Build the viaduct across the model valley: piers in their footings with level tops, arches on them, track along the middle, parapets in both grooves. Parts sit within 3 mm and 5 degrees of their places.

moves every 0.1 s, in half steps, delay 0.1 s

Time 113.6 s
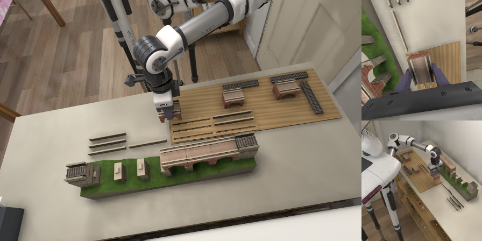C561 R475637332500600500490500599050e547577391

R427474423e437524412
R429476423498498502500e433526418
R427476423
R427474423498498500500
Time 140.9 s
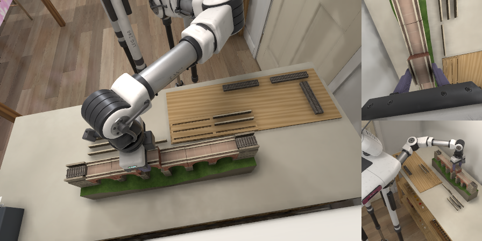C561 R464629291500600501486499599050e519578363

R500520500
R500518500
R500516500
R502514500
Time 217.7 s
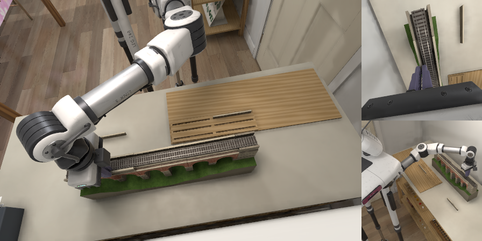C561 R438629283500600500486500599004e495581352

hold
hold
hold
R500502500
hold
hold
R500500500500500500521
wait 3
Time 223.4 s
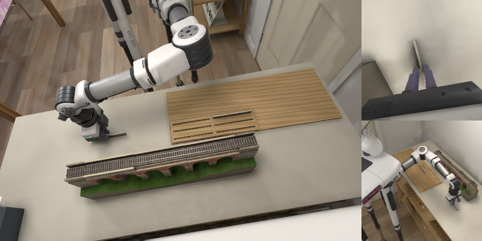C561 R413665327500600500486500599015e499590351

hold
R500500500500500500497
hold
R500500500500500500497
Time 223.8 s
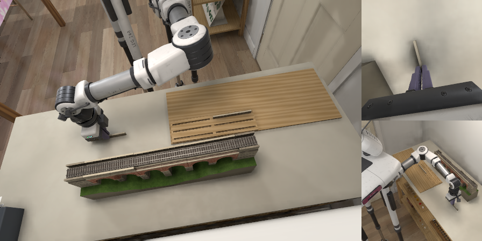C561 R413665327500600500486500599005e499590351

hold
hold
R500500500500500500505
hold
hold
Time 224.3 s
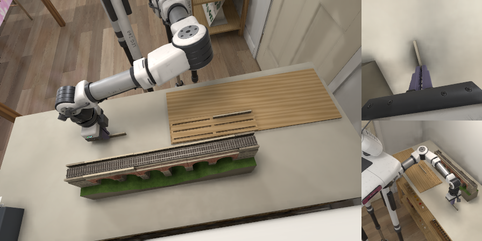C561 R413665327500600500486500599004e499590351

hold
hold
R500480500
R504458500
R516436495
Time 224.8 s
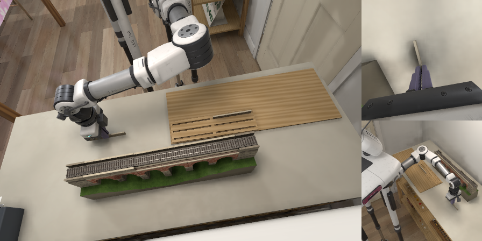C561 R413662327500600500486500599004e499590351

R533424488
R555420479
R572424477
R584434471
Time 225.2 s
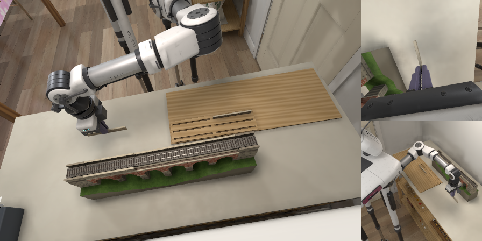C561 R419648324499600500486500599004e505582355

R588442468
R592450466
R596454466500500498500
R598458466
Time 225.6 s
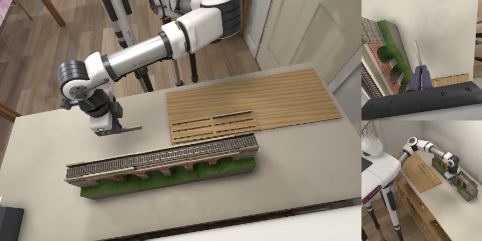C561 R440634317499600500486500599004e517578362

R598460466
R598462464
R598462464
R598462464
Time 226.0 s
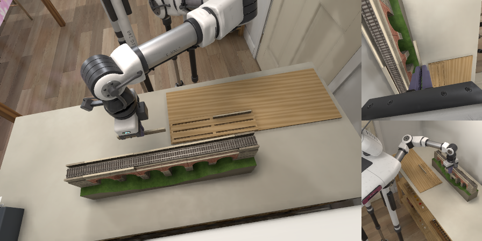C561 R458627310500600500486500599004e527576369

R598464464
R600466464
R600470464
R603476462
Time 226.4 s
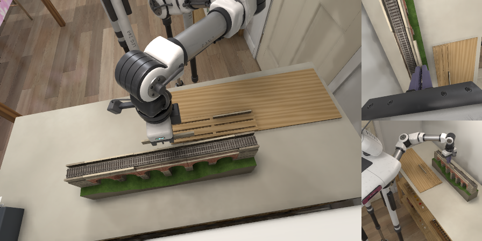C561 R479619302499600500486500599004e532575374

R600488464
R588510468
R572530475
R545538483
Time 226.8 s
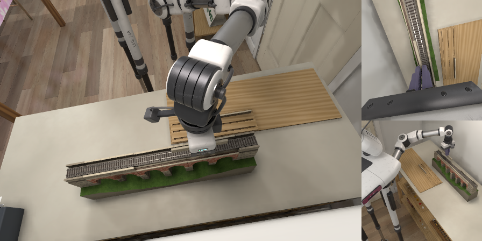C561 R502618294499600500486500599004e535576376

R520534493
R504522498
R500512500
R500506500
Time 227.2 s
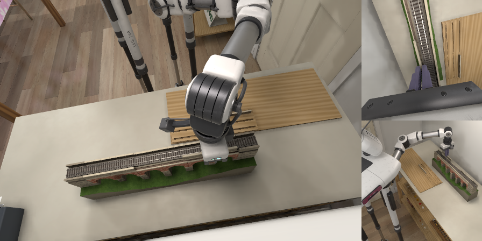C561 R506624292500600500486500599004e537580376

hold
hold
R498500500
hold
hold
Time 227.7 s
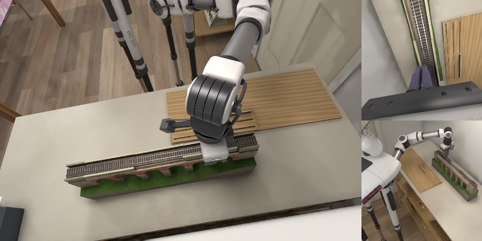C561 R506625292500600500486500599004e537580376

hold
R506504500500498500500
R512508501
R510510501
R506508500
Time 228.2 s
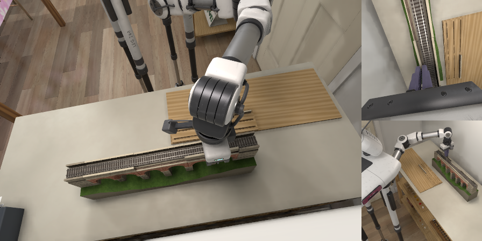C561 R507626293500600500485500599004e538581377

R502508500
R502508500
R500508500
R500506500
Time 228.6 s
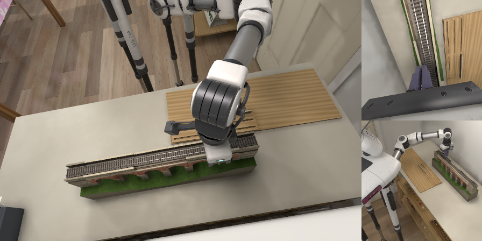C561 R508627293500600500485500599004e538582377

R500506500
R500508500
R500508500
R500506500
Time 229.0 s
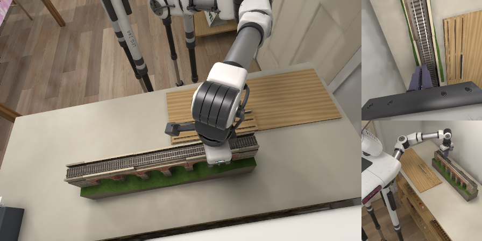C561 R508629293500600500485500599004e538582377

hold
hold
R500502500
hold
R500500500
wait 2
R500500500500500500521
hold
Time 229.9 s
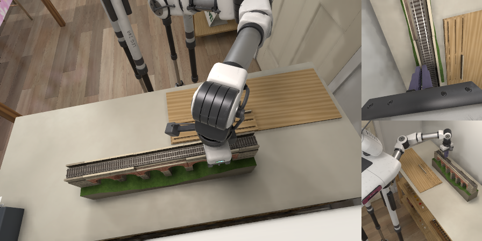C561 R508629293500600500485500599004e539582377

hold
hold
hold
hold
R502490502
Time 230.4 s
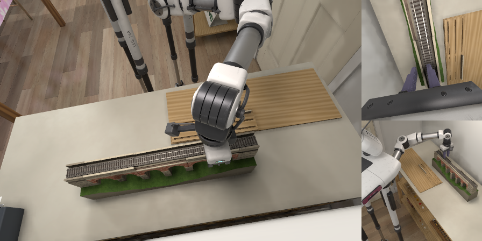C561 R508629293500600500485500599025e539582377

R502470504
R509458521
R521460549
R533480576
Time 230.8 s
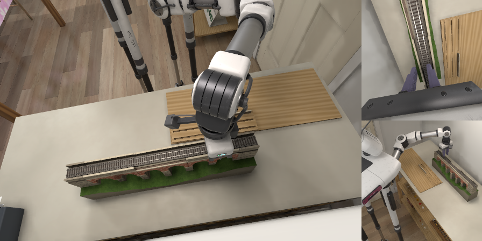C561 R509623296500600500485500599025e539580378

R540508593500502498500
R540534597
R540548595502502500500
R540556593
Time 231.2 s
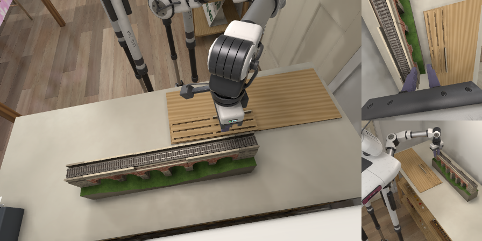C561 R517625314501600499486501599025e550579395

R538562591502502502500
R535570584
R533578576502502500500
R528582564
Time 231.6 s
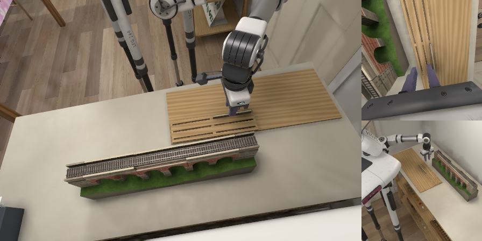C561 R525639333500600500487500599025e560586414

R521582547
R514572531
R507554514500502500500
R502534504
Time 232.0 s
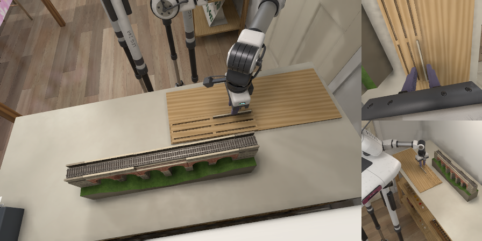C561 R529655342500600500488500599025e564594425

R500516502500500500500
R500508502
hold
hold
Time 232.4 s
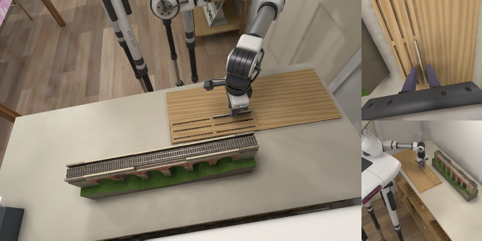C561 R529658342500600500488500599025e564596426

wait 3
R500508498
R500516498
R500520498
R500516500
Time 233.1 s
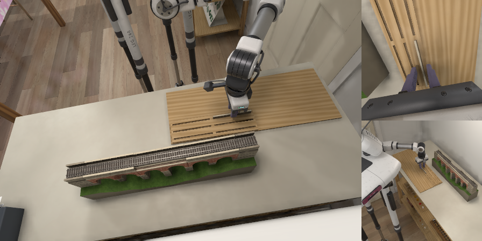C561 R529659342500600500488500599025e564597425

R502512500
R502508500
R500506500
hold
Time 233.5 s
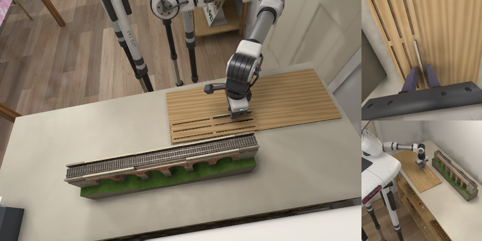C561 R529663342500600500488500599025e564598425

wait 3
R500500500500500500495
hold
hold
R500500500500500500495
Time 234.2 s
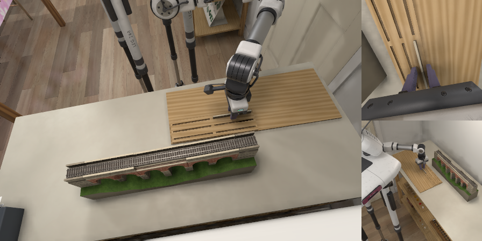C561 R529663342500600500488500599020e564598425

hold
R500500500500500500495
hold
R500500500500500500497
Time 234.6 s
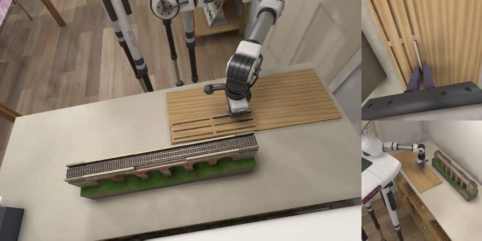C561 R529663342500600500488500599010e564598425

hold
R500500500500500500497
hold
hold
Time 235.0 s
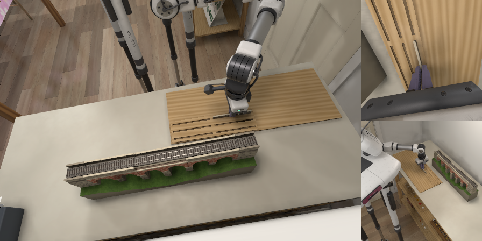C561 R529663342500600500488500599004e564598425

R500500500500500500505
hold
hold
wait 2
R500480500
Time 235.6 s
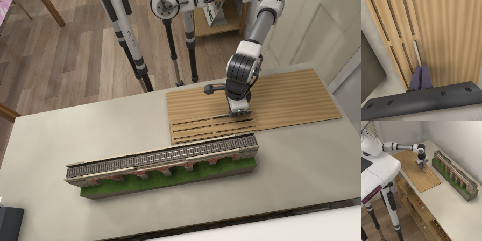C561 R529663342500600500488500599004e564598425

R496456496
R485432487
R472420474
R457418457
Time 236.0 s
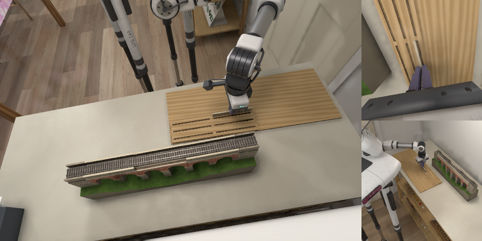C561 R528655341500600500488500599004e564594424

R443422444
R434430436500498500500
R432438434
R428444431
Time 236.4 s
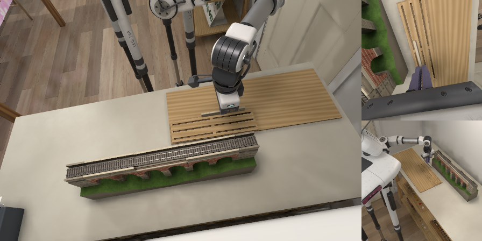C561 R517639330500600500488500599004e559585410

R426448429
R426448427
R426450427498498500500
R424452427
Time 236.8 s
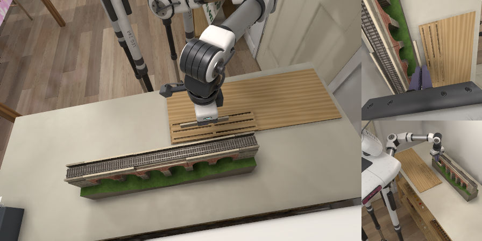C561 R502627315500600501487499599004e548579392

R424454427
R424460427
R425468425500498502500
R430488431
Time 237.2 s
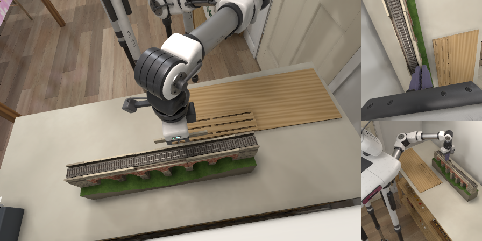C561 R486618300500600500486500599004e533574375

R442510442
R462526464
R483530481
R496524494498500500500
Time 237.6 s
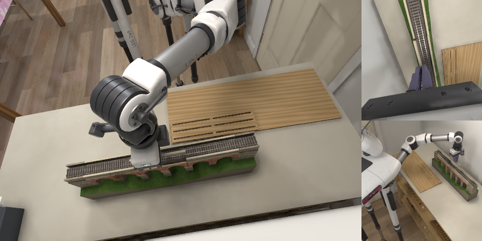C561 R473618288500600501485499599004e519576364

R500514500
hold
R500502500
hold
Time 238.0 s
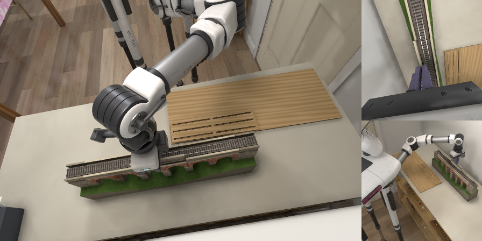C561 R473622288500600500485500599004e520577364

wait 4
R502504500
R502510498
R502512498
R500508500
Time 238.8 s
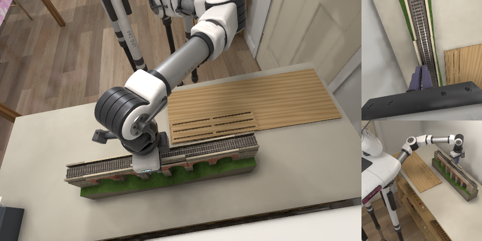C561 R473623287500600500485500599004e520578364

R500508500
R500510500
R500512500
R500512500
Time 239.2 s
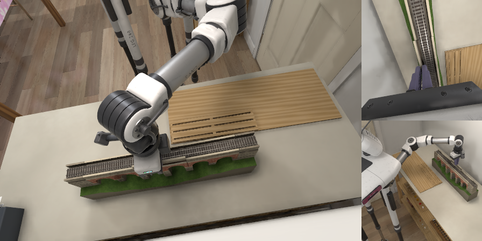C561 R473625287500600500485500599004e520579364

R500512500
R500512500
R500512500
R500512500
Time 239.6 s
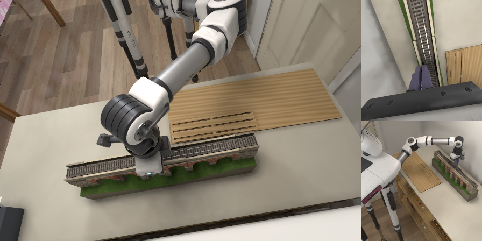C561 R473627287500600500486500599004e521580363

R500510500
R502508500
hold
hold
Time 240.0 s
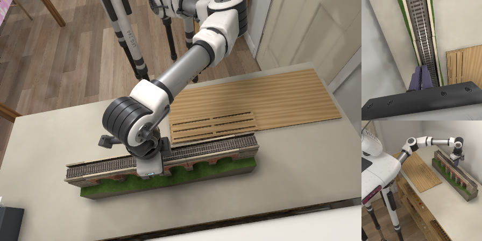C561 R473629288500600500486500599004e521581363

R500502500
R500500500
hold
hold
R500500500500500500521
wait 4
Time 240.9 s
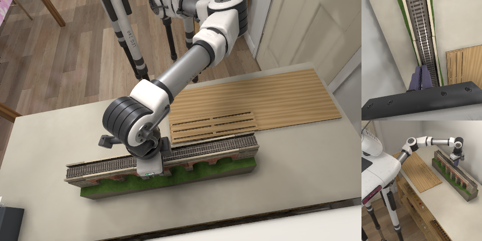C561 R473629288500600500486500599005e521581363

hold
R500490500
R500472500
R500448504
